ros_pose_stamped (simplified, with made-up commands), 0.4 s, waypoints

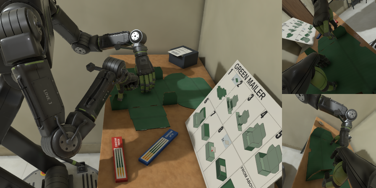R 350 -43 854, 6 10 -99, 53 84 12, 29, tips 16 17 107, 16 78 108, 6 43 74, -10 40 66, -22 39 60. L 449 73 817, 1 -1 -100, -5 100 -1, 61, tips 15 -8 124, 21 -85 126, 4 -85 125, -12 -85 122, -28 -87 109. Base. Camera 188 -946 1422, 21 83 -52, 97 -24 2
right_pose: {position: {x: 0.3502, y: -0.0429, z: 0.8543}, orientation: {x: 0.275, y: 0.960, z: 0.057, w: 0.017}}
right_gripper: {position: 0.0293}
right_thumb: {thumb_x: 0.0160, thumb_y: 0.0165, thumb_z: 0.1067}
right_index: {index_x: 0.0158, index_y: 0.0784, index_z: 0.1079}
right_middle: {middle_x: 0.0063, middle_y: 0.0434, middle_z: 0.0744}
right_ring: {ring_x: -0.0100, ring_y: 0.0401, ring_z: 0.0664}
right_little: {little_x: -0.0215, little_y: 0.0392, little_z: 0.0599}
left_pose: {position: {x: 0.4495, y: 0.0726, z: 0.8173}, orientation: {x: -0.024, y: 1.000, z: -0.003, w: 0.004}}
left_gripper: {position: 0.0614}
left_thumb: {thumb_x: 0.0147, thumb_y: -0.0084, thumb_z: 0.1244}
left_index: {index_x: 0.0210, index_y: -0.0848, index_z: 0.1258}
left_middle: {middle_x: 0.0037, middle_y: -0.0848, middle_z: 0.1253}
left_ring: {ring_x: -0.0122, ring_y: -0.0854, ring_z: 0.1218}
left_little: {little_x: -0.0276, little_y: -0.0870, little_z: 0.1089}
base: {forward: 0.0000, left: 0.0000, turn_left: 0.000}

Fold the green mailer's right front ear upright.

right_pose: {position: {x: 0.3519, y: -0.0018, z: 0.8293}, orientation: {x: 0.275, y: 0.959, z: 0.058, w: 0.017}}
right_gripper: {position: 0.0302}
right_thumb: {thumb_x: 0.0160, thumb_y: 0.0153, thumb_z: 0.1068}
right_index: {index_x: 0.0157, index_y: 0.0785, index_z: 0.1079}
right_middle: {middle_x: 0.0063, middle_y: 0.0434, middle_z: 0.0745}
right_ring: {ring_x: -0.0101, ring_y: 0.0401, ring_z: 0.0666}
right_little: {little_x: -0.0210, little_y: 0.0385, little_z: 0.0591}
left_pose: {position: {x: 0.4476, y: 0.0746, z: 0.8077}, orientation: {x: -0.025, y: 1.000, z: 0.001, w: 0.000}}
left_gripper: {position: 0.0622}
left_thumb: {thumb_x: 0.0166, thumb_y: -0.0092, thumb_z: 0.1250}
left_index: {index_x: 0.0209, index_y: -0.0839, index_z: 0.1262}
left_middle: {middle_x: 0.0032, middle_y: -0.0889, middle_z: 0.1260}
left_ring: {ring_x: -0.0121, ring_y: -0.0850, ring_z: 0.1210}
left_little: {little_x: -0.0275, little_y: -0.0869, little_z: 0.1093}
base: {forward: 0.0000, left: -0.0001, turn_left: 0.000}
